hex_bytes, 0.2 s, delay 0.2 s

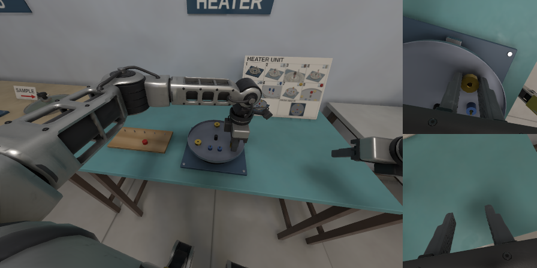R 405 300 224, 13 82 56, 97 0 -23, 45. L 120 377 329, 1 100 0, -9 0 -100, 25. Base. Head 17 44. Camera 1255, 0 70 72, 100 0 0

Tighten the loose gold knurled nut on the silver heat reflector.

8008008008008008009577FF80080080880BD06E02800800800800800
